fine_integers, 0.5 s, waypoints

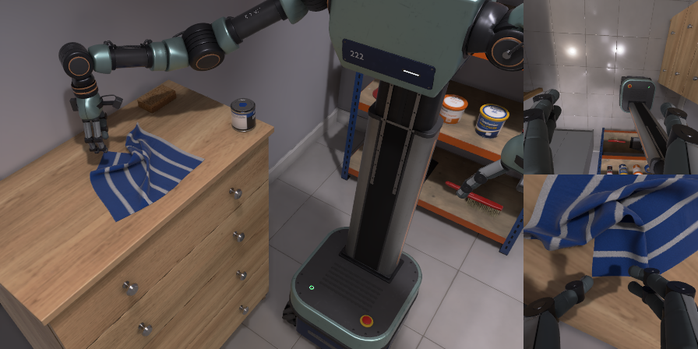R 546 -583 65, 3 6 -100, 76 64 6, 45, tips 0 -32 145, 12 31 147, -12 30 147. L 411 361 287, 0 0 -100, 0 -100 0, 126, tips 0 75 145, 12 -74 147, -12 -74 147. Camera 1059 356 854, -58 -45 -68, -60 80 -1
54591,-58299,6547,-13191,-28460,-1086,4497,0,-3156,14511,1151,3068,14676,-1152,3033,14667,41098,36089,28718,-31404,1,30,12610,0,7515,14544,1151,-7410,14652,-1152,-7410,14652

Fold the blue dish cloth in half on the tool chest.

54883,-58340,4136,-14487,-27939,-94,4568,0,-3165,14507,1151,3141,14632,-1151,3075,14604,41135,36119,28697,-31413,1,15,12610,0,7516,14543,1152,-7410,14652,-1151,-7410,14652
